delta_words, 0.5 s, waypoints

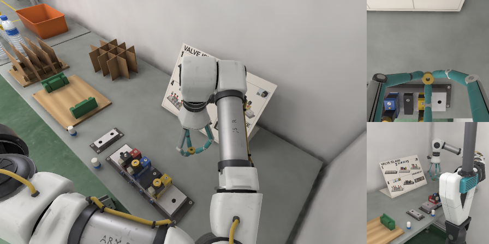R 40 559 374, 1 100 0, 33 0 -94, 20, tips 0 -16 199, 14 8 199, -14 8 199. Base. Camera 696, 2 75 66, 100 -2 0

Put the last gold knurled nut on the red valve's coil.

R left 166 up 7 away 61 tipleft 1 close 15t500509498i487493495m513492495 B500500500
